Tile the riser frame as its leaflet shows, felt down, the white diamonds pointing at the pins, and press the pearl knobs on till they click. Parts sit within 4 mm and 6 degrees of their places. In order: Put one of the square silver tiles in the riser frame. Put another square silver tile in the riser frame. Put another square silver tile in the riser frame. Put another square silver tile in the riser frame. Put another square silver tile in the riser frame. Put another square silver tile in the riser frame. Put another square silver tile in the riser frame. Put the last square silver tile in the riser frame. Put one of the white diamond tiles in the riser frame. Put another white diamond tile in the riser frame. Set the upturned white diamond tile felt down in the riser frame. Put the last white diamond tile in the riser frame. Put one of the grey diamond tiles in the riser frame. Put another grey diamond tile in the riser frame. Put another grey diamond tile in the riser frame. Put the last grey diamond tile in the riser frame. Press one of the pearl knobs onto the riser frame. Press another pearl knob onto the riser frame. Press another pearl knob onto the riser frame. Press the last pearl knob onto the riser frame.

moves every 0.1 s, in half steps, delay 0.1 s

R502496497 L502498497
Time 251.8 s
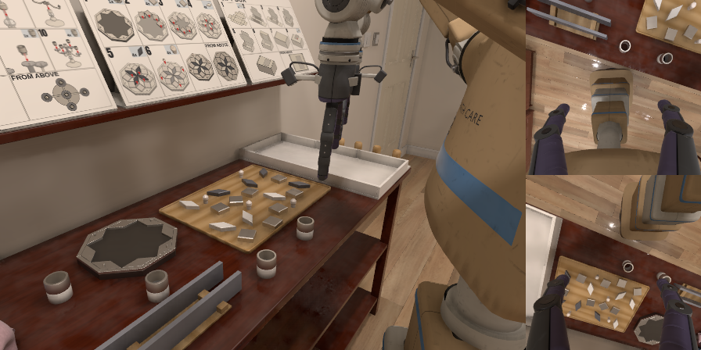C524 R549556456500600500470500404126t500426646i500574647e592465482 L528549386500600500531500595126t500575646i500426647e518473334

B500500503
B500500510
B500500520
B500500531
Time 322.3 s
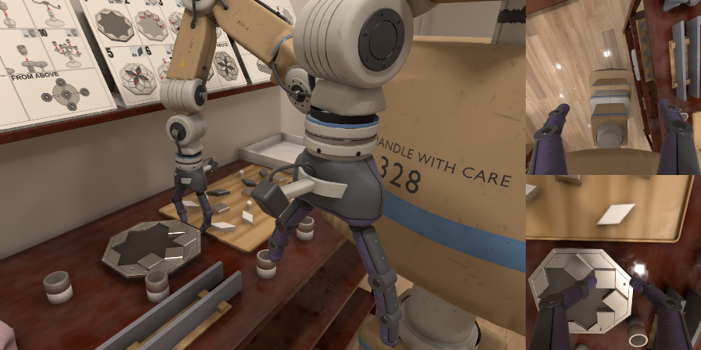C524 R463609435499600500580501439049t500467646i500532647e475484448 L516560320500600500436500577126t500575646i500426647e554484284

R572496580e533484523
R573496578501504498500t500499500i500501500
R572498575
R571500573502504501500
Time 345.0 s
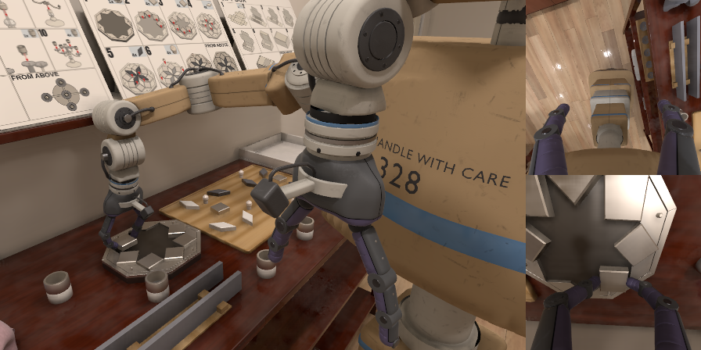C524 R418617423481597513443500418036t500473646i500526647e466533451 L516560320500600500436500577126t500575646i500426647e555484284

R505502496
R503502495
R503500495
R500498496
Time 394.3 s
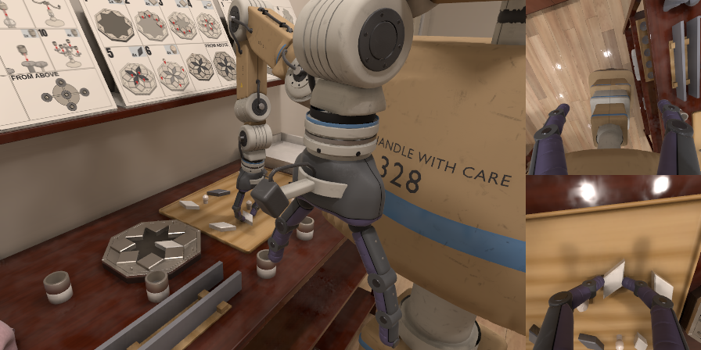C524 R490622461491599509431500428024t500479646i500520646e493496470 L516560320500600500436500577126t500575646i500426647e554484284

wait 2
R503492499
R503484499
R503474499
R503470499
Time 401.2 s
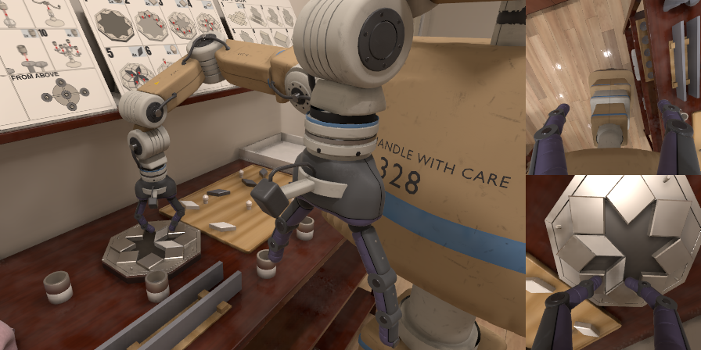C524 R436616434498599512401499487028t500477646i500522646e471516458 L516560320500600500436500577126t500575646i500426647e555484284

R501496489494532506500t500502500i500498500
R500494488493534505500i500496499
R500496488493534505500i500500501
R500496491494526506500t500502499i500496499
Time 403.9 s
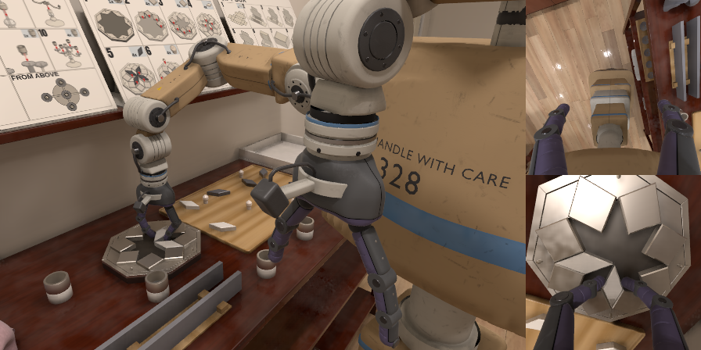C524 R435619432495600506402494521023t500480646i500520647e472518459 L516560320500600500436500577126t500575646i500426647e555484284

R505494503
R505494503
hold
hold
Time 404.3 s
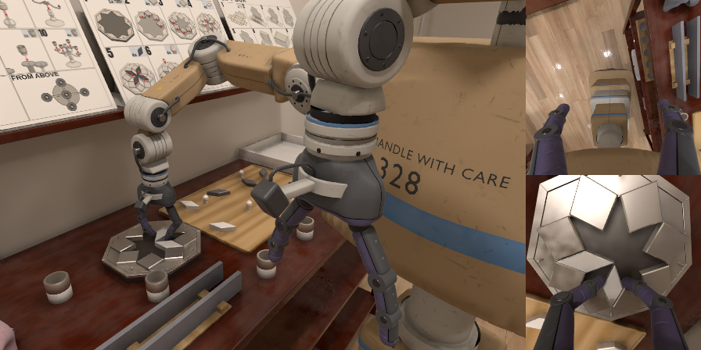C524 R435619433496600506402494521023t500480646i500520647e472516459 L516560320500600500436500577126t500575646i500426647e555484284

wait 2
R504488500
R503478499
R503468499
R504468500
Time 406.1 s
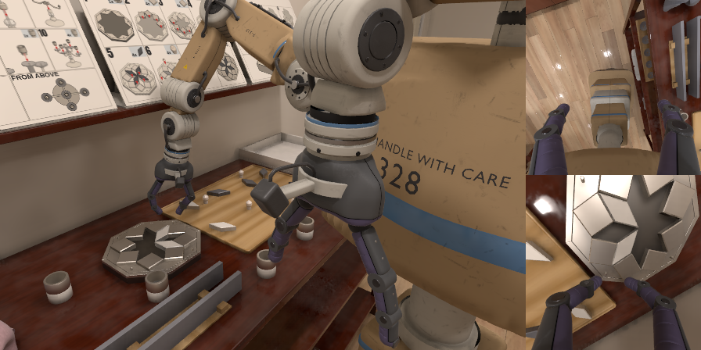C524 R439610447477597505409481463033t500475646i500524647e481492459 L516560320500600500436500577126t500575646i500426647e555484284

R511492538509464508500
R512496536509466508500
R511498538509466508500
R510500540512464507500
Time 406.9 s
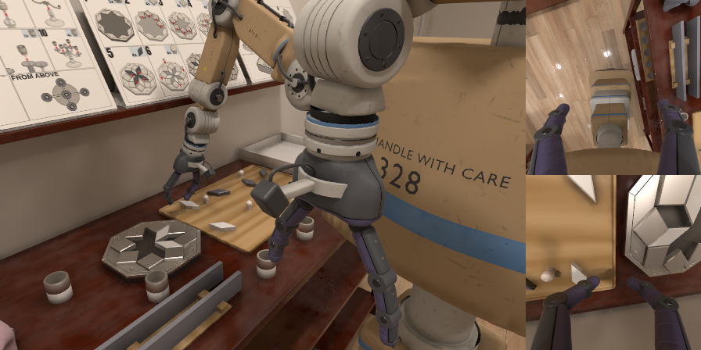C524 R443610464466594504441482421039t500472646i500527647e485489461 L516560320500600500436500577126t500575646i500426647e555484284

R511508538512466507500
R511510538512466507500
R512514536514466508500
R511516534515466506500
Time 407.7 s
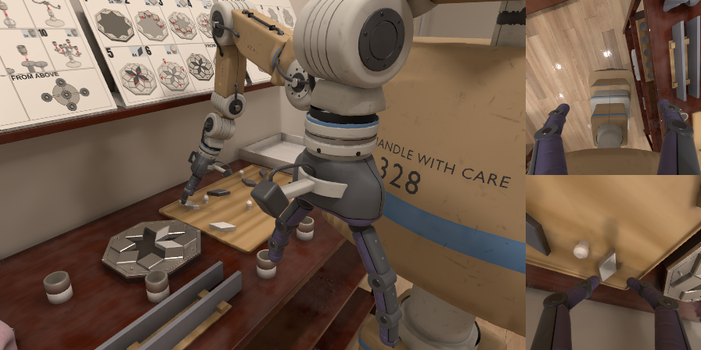C524 R446616478456590502487496401039t500472646i500527647e484498465 L516560320500600500436500577126t500575646i500426647e555484284

R503512506
R503516502
R503514499
R501514498
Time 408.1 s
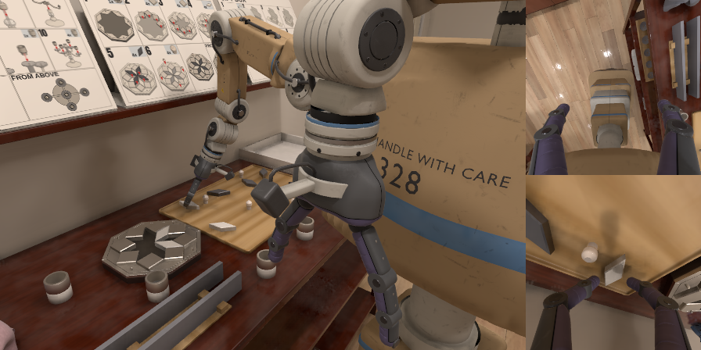C524 R446620480454589502495500400039t500472646i500527647e483502466 L516560320500600500436500577126t500575646i500426647e555484284

R501508498
R501502498
R504500498
R503498499
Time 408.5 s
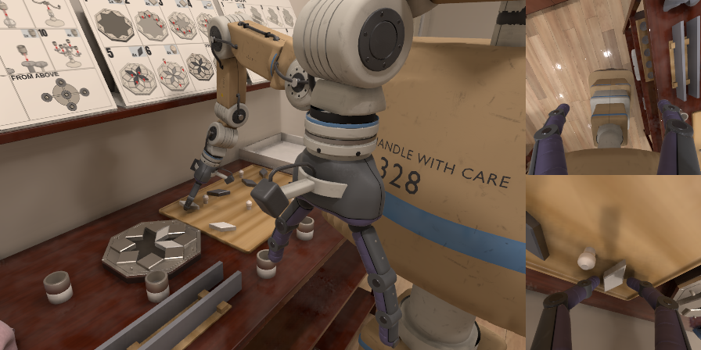C524 R446622480454589503494500400039t500472646i500527647e482504466 L516560320500600500436500577126t500575646i500426647e555484284

hold
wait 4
R501498498
hold
hold
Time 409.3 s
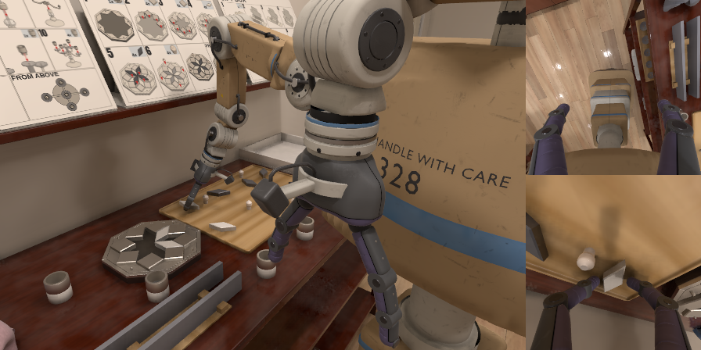C524 R446623480454589503494500400039t500472646i500527647e482504466 L516560320500600500436500577126t500575646i500426647e555484284

hold
hold
R504496500
hold
hold
R503498499
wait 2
R503496499
Rt500506500i500494500
hold
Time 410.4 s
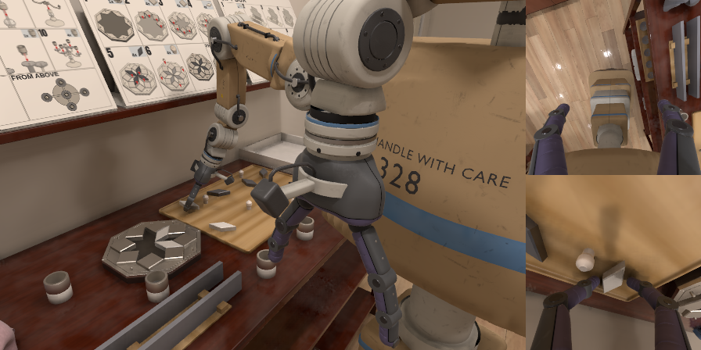C524 R446623480454589503494500400039t500472646i500527647e482504466 L516560320500600500436500577126t500575646i500426647e555484284

Rt500506500i500494500
Rt500506500i500494500
Rt500506500i500494500
Rt500503499i500496499
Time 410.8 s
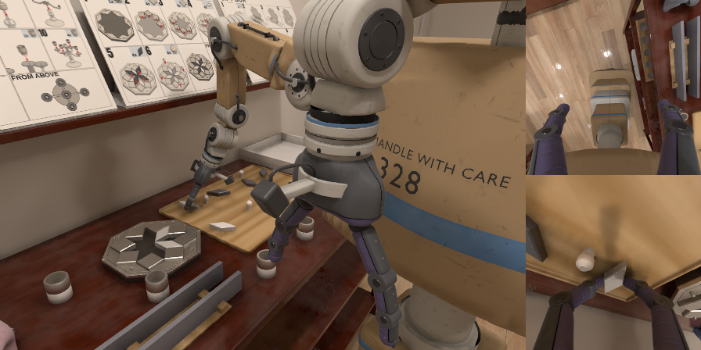C524 R446623480454589503494500400025t500479647i500521648e482504466 L516560320500600500436500577126t500575646i500426647e555484284

Rt500505497i500491496
Rt500507497i500488495
Ri500489496
Rt500508498
hold
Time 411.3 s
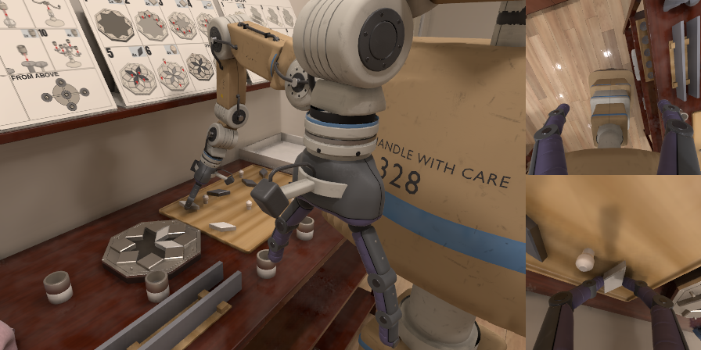C524 R446623480454589503494500400024t500479646i500520647e482504466 L516560320500600500436500577126t500575646i500426647e555484284

hold
R503490499
R503482499
R503474499
R503470499
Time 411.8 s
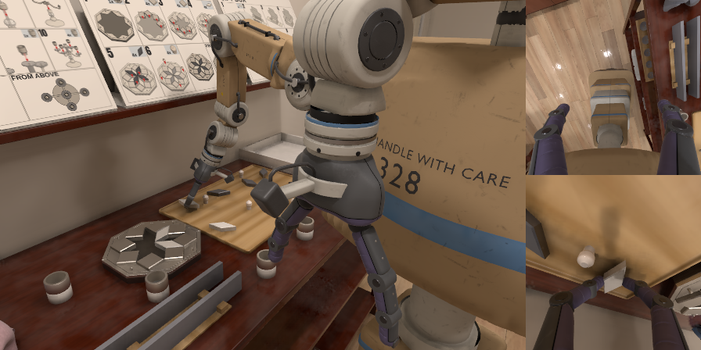C524 R446620480454589503494500400024t500479646i500520647e483502466 L516560320500600500436500577126t500575646i500426647e555484284

R500470491500498500500
R496472482500494500500
R489470466500492500500
R483468453500492500500e495472484
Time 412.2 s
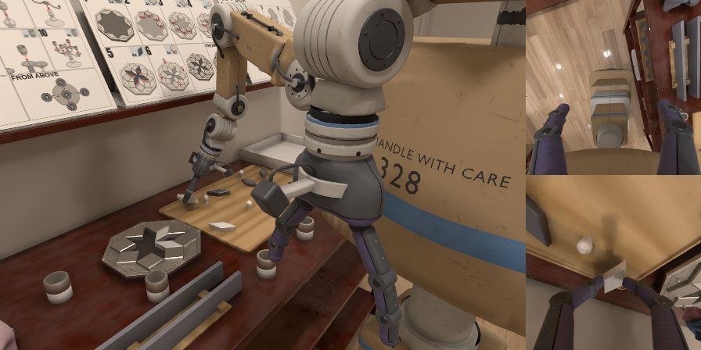C524 R445615476454589501498500400024t500479646i500520647e484496464 L516560320500600500436500577126t500575646i500426647e555484284

R478470437500492500500
R475476423498490499500
R471482417499490502500
R468488415499492502500
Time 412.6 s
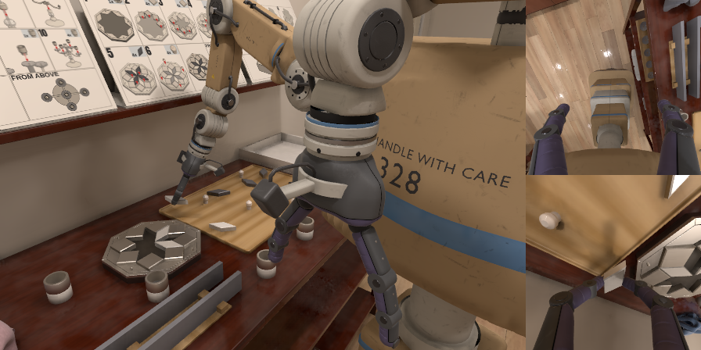C524 R439610461454589498504500400024t500479646i500520647e483491460 L516560320500600500436500577126t500575646i500426647e555484284

R470494416500492500500
R471496414498490499500
R473498413500490500500
R472498415500492500500
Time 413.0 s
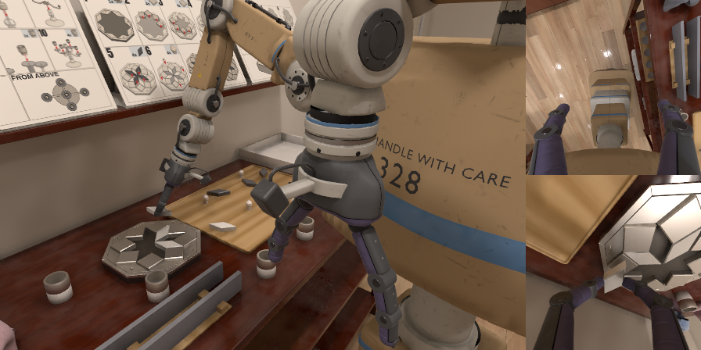C524 R432610443454589495510500401024t500479646i500520647e480493459 L516560320500600500436500577126t500575646i500426647e555484284

R475498423500492500500
R478500437500492500500
R483504453500494500500
R490506469500496500500
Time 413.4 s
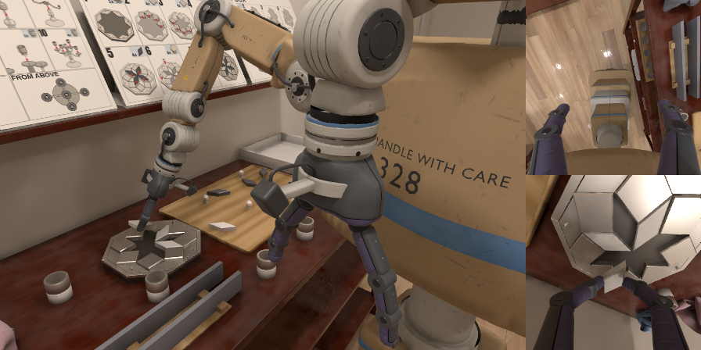C524 R427611430455589493515500401024t500479646i500520647e477497459 L516560320500600500436500577126t500575646i500426647e555484284

R497510485
R501514494499498502500
R503514499
R504512500
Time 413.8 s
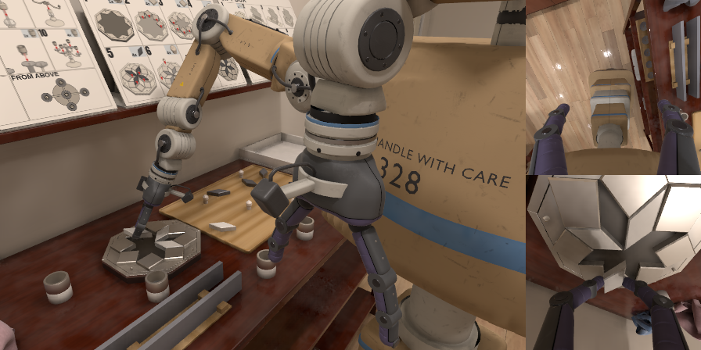C524 R426614427455589492517500401024t500479646i500520647e475503459 L516560320500600500436500577126t500575646i500426647e555484284

hold
hold
R502496501
hold
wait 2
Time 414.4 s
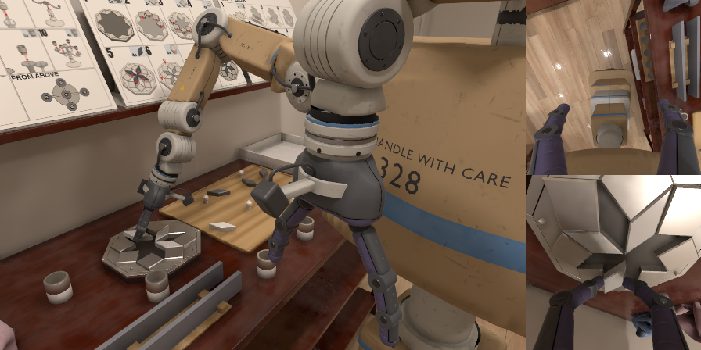C524 R426615428455589492517500401024t500479646i500520647e475504460 L516560320500600500436500577126t500575646i500426647e555484284

R503498502500502500500
hold
R502500504
hold
R503500502
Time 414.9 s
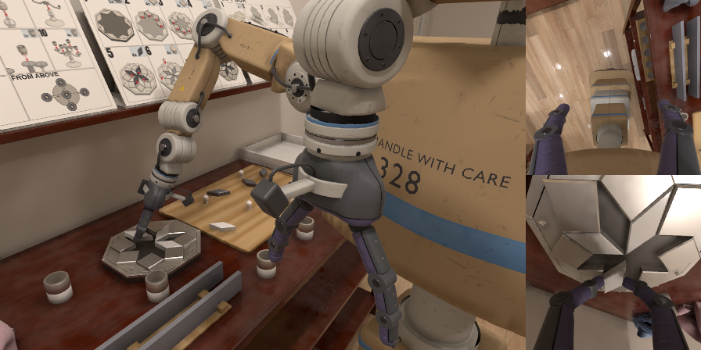C524 R426616428455589492516500401024t500479646i500520647e475504460 L516560320500600500436500577126t500575646i500426647e555484284

R504500500
R503500499
hold
hold
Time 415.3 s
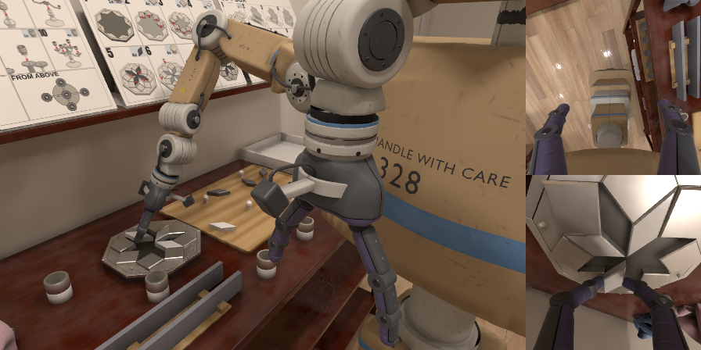C524 R426617428455589492516500401024t500479646i500520647e475505460 L516560320500600500436500577126t500575646i500426647e555484284

hold
hold
hold
R503498499
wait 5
Rt500504499i500495499
Rt500501500i500499500
Rt500498500i500502500
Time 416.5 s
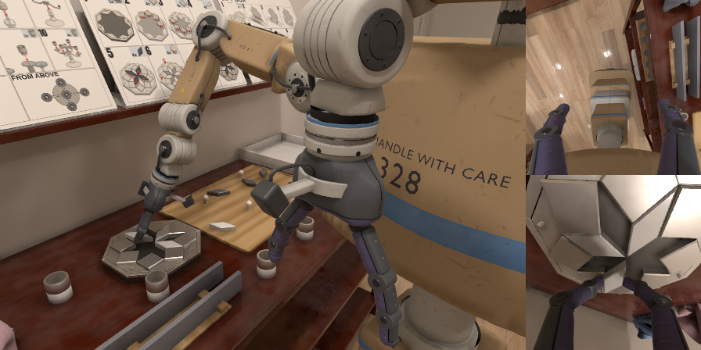C524 R426617428455589493516500401025t500479646i500521647e475505460 L516560320500600500436500577126t500575646i500426647e555484284

Rt500495500i500504500
hold
hold
Rt500497500
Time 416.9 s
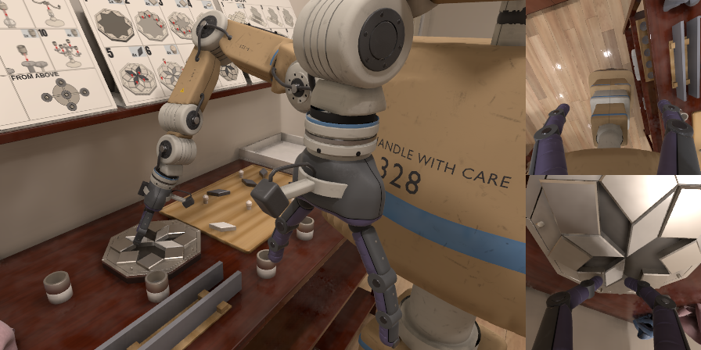C524 R426617428455589492516500401032t500476646i500525647e475505460 L516560320500600500436500577126t500575646i500426647e555484284

hold
hold
Rt500498500
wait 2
R502494501t500499501
R503492499500502500500t500499500i500498499
R505492498500506496500t500502500i500499499
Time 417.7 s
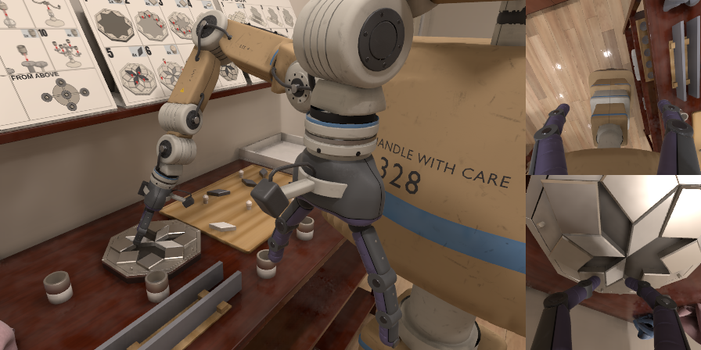C524 R426616428455589493516500401035t500472646i500525647e475505460 L516560320500600500436500577126t500575646i500426647e555484284

R506494497499512490500t500502500i500499500
R506496497500520484500t500504499i500494499
R509496496500524479500t500505500i500497500
R511496497500526479500t500503499i500497499
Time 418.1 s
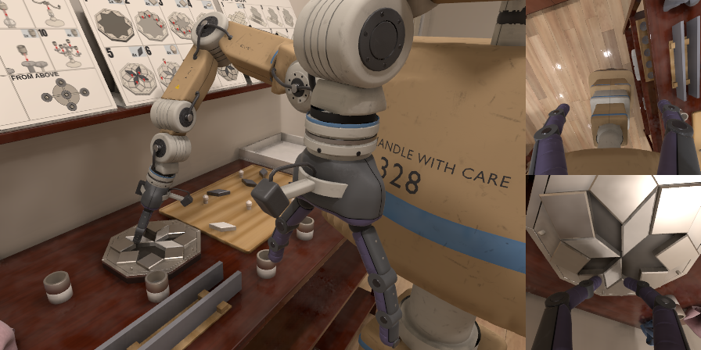C524 R427616427464593497503498400027t500476646i500521646e474507460 L516560320500600500436500577126t500575646i500426647e555484284

R513496498500526479500t500505499i500494498
R514496496500526479500t500501500i500499500
R514494496499526481500t500503499i500495499
R512496500500520484500t500498501i500503502
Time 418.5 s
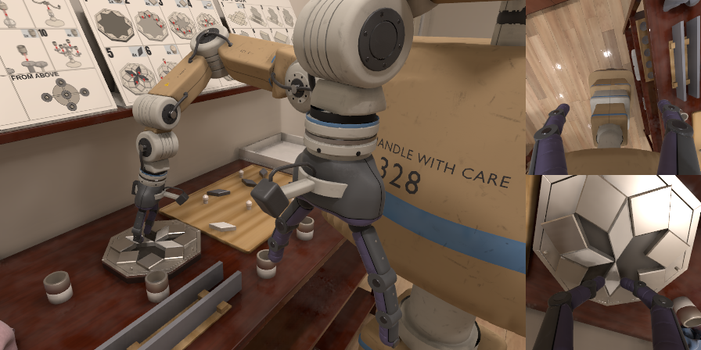C524 R429616427476597502486499401021t500480645i500518645e473512460 L516560320500600500436500577126t500575646i500426647e555484284

R511498501501512489500t500502500i500497500
R508502502t500498501i500502501
R506506501501502498500t500501500
R504508500
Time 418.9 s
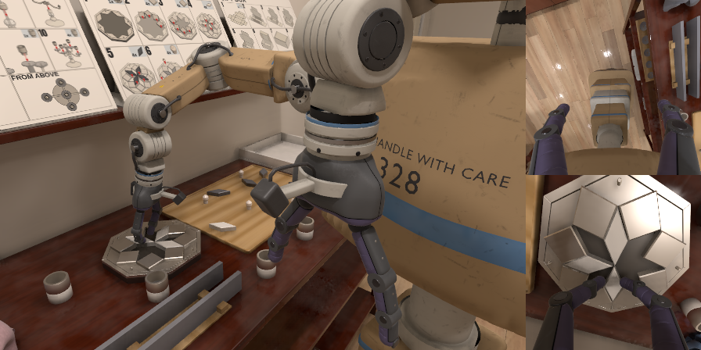C524 R431617427483598504479500402021t500480646i500517646e473520460 L516560320500600500436500577126t500575646i500426647e555484284

R502508501i500502500
R502508501
R502506501
R502502501
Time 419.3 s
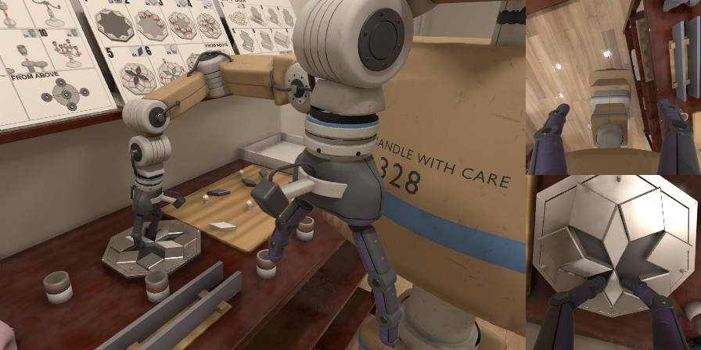C524 R431620427483599504478500402022t500480646i500519646e473525461 L516560320500600500436500577126t500575646i500426647e555484284

R500496500
R497494501
R497496501
R499498502
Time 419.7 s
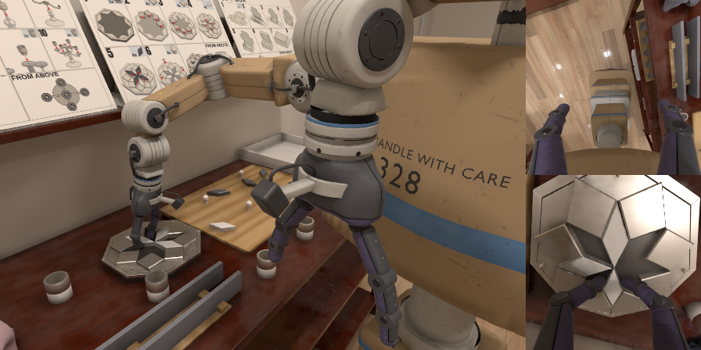C524 R430620427483599504478500402023t500480646i500520646e473527460 L516560320500600500436500577126t500575646i500426647e555484284

R499496502
hold
hold
R503496502
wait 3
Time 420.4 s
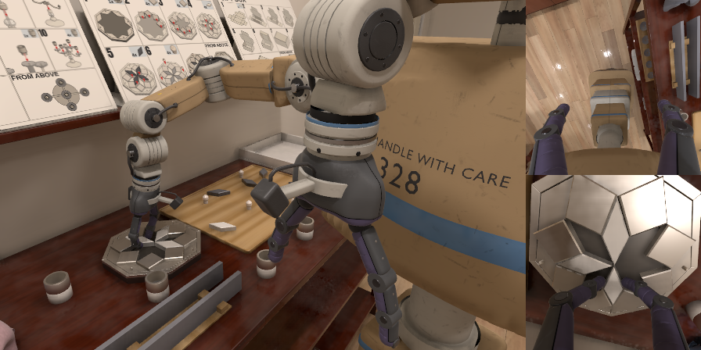C524 R429620427483598504478500402023t500480646i500520646e473527460 L516560320500600500436500577126t500575646i500426647e555484284

hold
hold
R503496502
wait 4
R501496503
R499496502
R499496502e503516502
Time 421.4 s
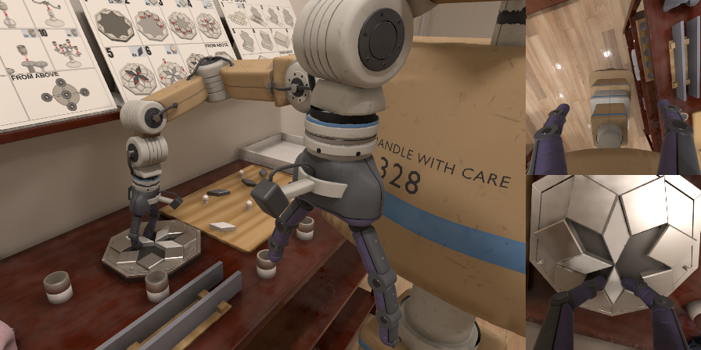C524 R429620427483598504478500402023t500480646i500520646e473527460 L516560320500600500436500577126t500575646i500426647e555484284

Rt500502499i500497499
R503496502t500504499i500494498
Rt500502500i500496499
hold
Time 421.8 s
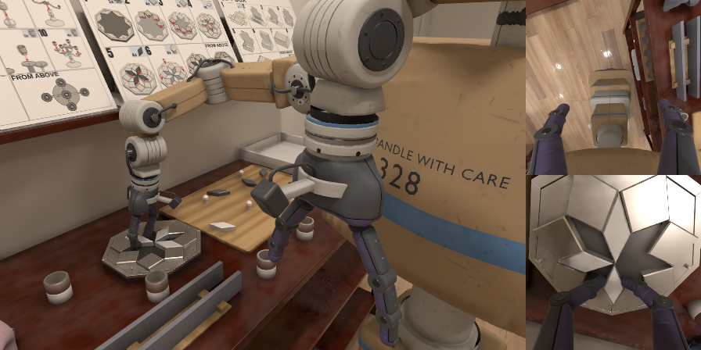C524 R428619427483599504478500402021t500481645i500519646e473529461 L516560320500600500436500577126t500575646i500426647e555484284

Rt500502499
Ri500496499
hold
hold
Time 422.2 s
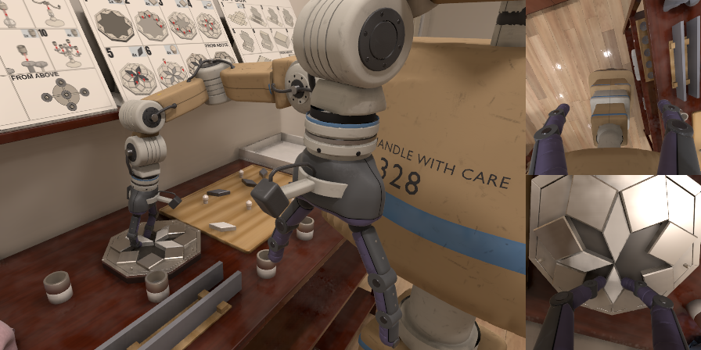C524 R428619427483599504478500402021t500481645i500519646e473529460 L516560320500600500436500577126t500575646i500426647e555484284

R504488500
R506478501
R506470501t500503499i500496499
R508468502
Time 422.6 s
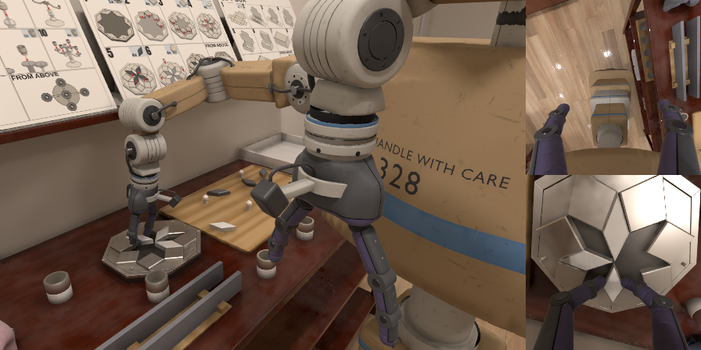C524 R428617427483598504478500402021t500481645i500519646e473525461 L516560320500600500436500577126t500575646i500426647e555484284

R517474507498504499500
R528480511498508499500t500502500i500497500
R544482520497510498500t500501500i500499500
R559482529496512495500t500499500i500501500
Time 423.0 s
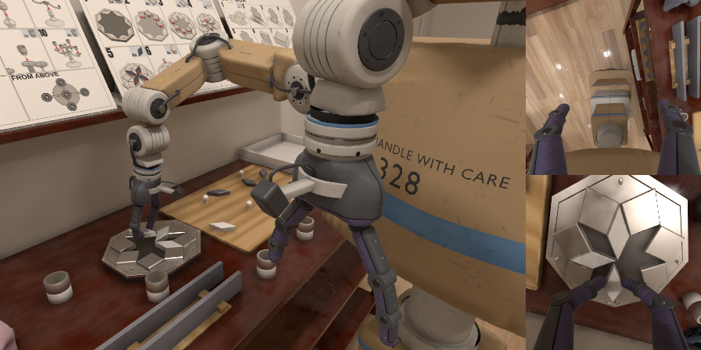C524 R431613428483599504475500403021t500481645i500519646e472513459 L516560320500600500436500577126t500575646i500426647e555484284

R574482540495516493500t500497500i500503500
R586484547495516493500t500494500i500506500
R588492548495514493500t500492500i500507500
R592498548496514491500i500506500
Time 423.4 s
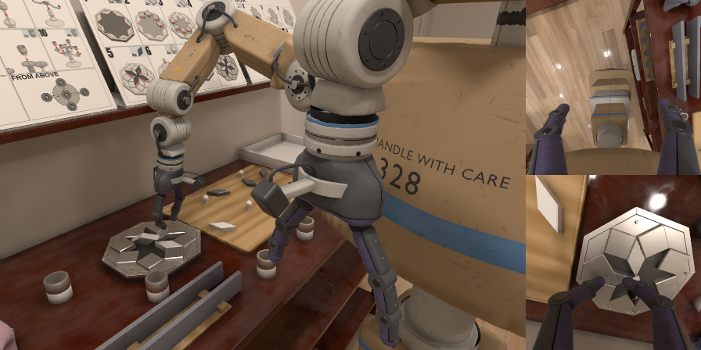C524 R447610437488599503464498407028t500477645i500522646e481494461 L516560320500600500436500577126t500575646i500426647e555484284

R590506544497516489500
R587512540499516490500
R576520536499514490500
R563524531496514491500
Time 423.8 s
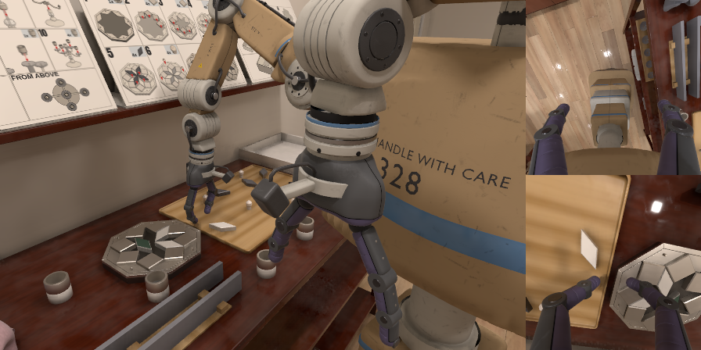C524 R463612444494600502455499411038t500472645i500527646e485490462 L516560320500600500436500577126t500575646i500426647e555484284

R545524521498512492500t500500501
R532520513498506495500
R517520507
R507518504500502500500
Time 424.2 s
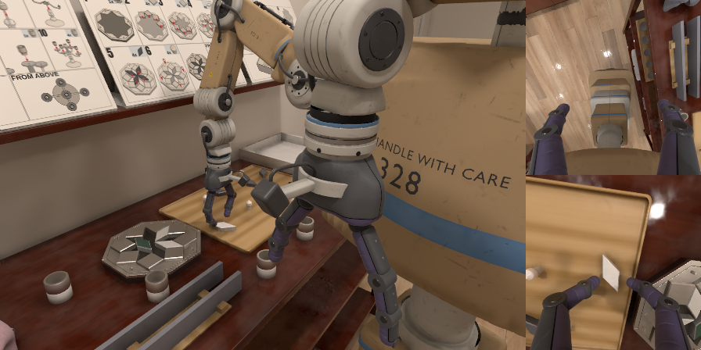C524 R473617449499600500448500414038t500472646i500527646e485493463 L516560320500600500436500577126t500575646i500426647e555484284

R504518500
R504514500
R504508500
R503502499
